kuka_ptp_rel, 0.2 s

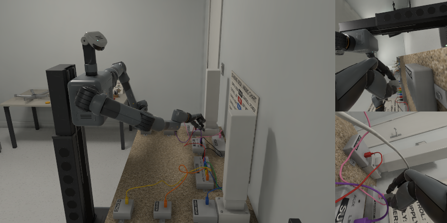R joints 66 6 -86 55 -9 -32 55, 682 211 123, 68 -4 -73, 41 85 33, 2, tips 13 32 123, 24 57 125, 6 45 63, -14 43 56. L joints 12 99 -86 90 10 86 -42, 296 392 84, 63 -64 -44, 56 76 -31, 2, tips 16 -32 123, 24 -57 125, 6 -45 63, -14 -43 56. Torso joints 653. Base. Camera 497 -1399 808, -3 94 -34, 100 3 0

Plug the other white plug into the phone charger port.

R: PTP_REL {A1 -2.05, A2 -1.17, A3 0.15, A4 -2.27, A5 -3.66, A6 1.08, A7 1.93}
R: GRIP(0.0)
L: GRIP(0.0)
